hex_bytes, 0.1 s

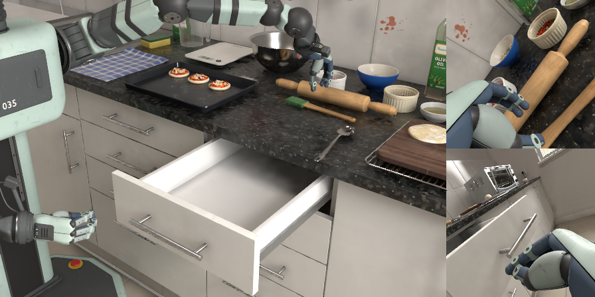R -274 611 877, 61 21 77, 78 0 -62, 0, tips 11 42 102, 17 37 103, 3 42 105, -10 42 102. L 252 460 1255, 0 100 0, -70 0 -72, 34, tips 13 -16 104, 20 -63 105, 5 -63 105, -9 -34 56. Camera 1391, 0 46 89, 100 0 0

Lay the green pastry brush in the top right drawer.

800800800800800800FFF8008008008008008008008008008008008007FA802834800800800926800800800800800800800800800800800800
